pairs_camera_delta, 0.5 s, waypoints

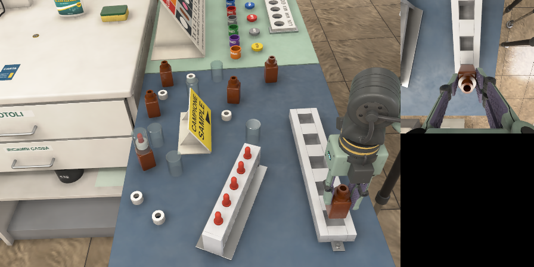R 272 120 714, 8 70 71, 100 -4 -6, 35. Base. Camera 715, -8 -70 -71

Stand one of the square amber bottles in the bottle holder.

position x=-2 y=+10 z=+5 grip=-9 | base forward=+0 left=+0 turn_left=+0.0
